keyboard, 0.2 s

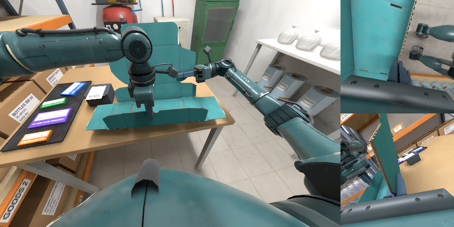R 41 249 475, -99 11 -13, -9 29 95, 2. L -71 284 279, 1 100 -1, 11 -2 -99, 2. Base. Camera 434, 0 72 69, 100 0 0

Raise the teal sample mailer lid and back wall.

R> d3 f2 s7 i9 q1 j2 x2 L> d5 f7 w7 q1 x2
